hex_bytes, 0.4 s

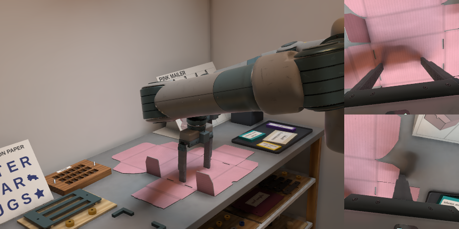R 122 631 1578, 3 100 3, 65 -4 76, 0. L 56 631 1339, -5 100 4, 66 0 76, 127. Base. Camera 646, -1 30 95, 100 4 0

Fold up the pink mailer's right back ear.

7FD7A36BA917809805FFF800800800800800800000800800800
